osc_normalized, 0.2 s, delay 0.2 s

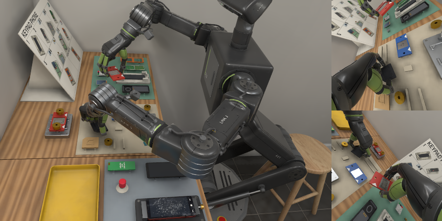R 464 4 121, 1 0 -100, 88 48 1, 41, tips 16 19 125, 24 74 126, 6 75 125, -10 43 56, -22 42 51. L 493 205 15, 0 0 -100, -44 90 0, 28, tips 16 -18 107, 16 -77 108, 7 -45 64, -10 -41 58, -22 -41 52. Camera 374 932 656, -11 -79 -60, -99 4 12

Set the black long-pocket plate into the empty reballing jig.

[0.000, 0.000, 0.000, 0.000, 0.000, 0.000, 0.46, 0.000, 0.000, 0.000, 0.000, 0.000, 0.000, 0.000, 0.000, 0.000, 0.000, 0.000, 0.000, 0.000, 0.000, 0.000, -0.041, -0.005, 0.077, -0.002, 0.002, -0.139, 0.73, 0.000, 0.000, 0.000, 0.000, 0.000, 0.000, 0.000, 0.000, 0.000, 0.000, 0.000, 0.000, 0.000, 0.000, 0.000]
